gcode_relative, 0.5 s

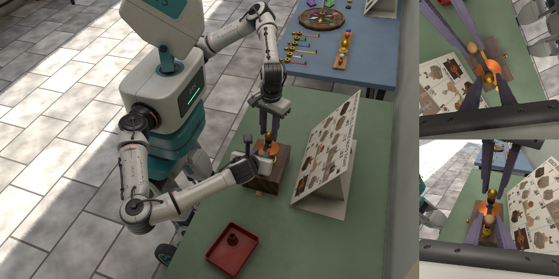R 430 -75 201, -1 82 -57, 100 1 0, 29. L 430 10 222, 0 1 -100, -95 32 1, 35. Base. Camera 650 -856 1093, -33 62 -71, 92 39 -8

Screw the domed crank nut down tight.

T2 G91 G1 X-0.2 Y-0.3 Z0.7 A-0.4 B-0.2 C13.8 S15.0
